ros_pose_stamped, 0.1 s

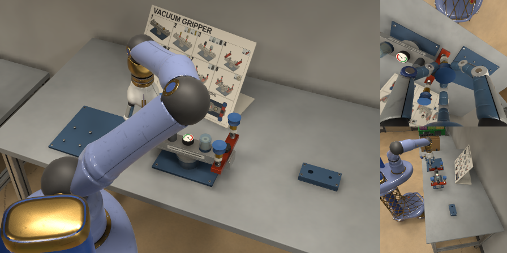R 362 -185 193, 2 2 -100, 53 85 3, 29, tips 0 -20 146, 21 13 146, -21 12 146. Base. Camera -682 -165 1145, 72 -10 -68, -13 -99 1
pose: {position: {x: 0.3625, y: -0.1852, z: 0.1927}, orientation: {x: 0.276, y: 0.961, z: 0.013, w: 0.006}}
gripper: {position: 0.0295}
thumb: {thumb_x: 0.0000, thumb_y: -0.0200, thumb_z: 0.1463}
index: {index_x: 0.0210, index_y: 0.0126, index_z: 0.1461}
middle: {middle_x: -0.0205, middle_y: 0.0119, middle_z: 0.1460}
base: {forward: 0.0000, left: 0.0000, turn_left: 0.000}

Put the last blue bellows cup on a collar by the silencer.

pose: {position: {x: 0.3625, y: -0.1853, z: 0.1905}, orientation: {x: 0.276, y: 0.961, z: 0.013, w: 0.006}}
gripper: {position: 0.0146}
thumb: {thumb_x: 0.0000, thumb_y: -0.0075, thumb_z: 0.1404}
index: {index_x: 0.0042, index_y: 0.0033, index_z: 0.1381}
middle: {middle_x: -0.0046, middle_y: 0.0026, middle_z: 0.1379}
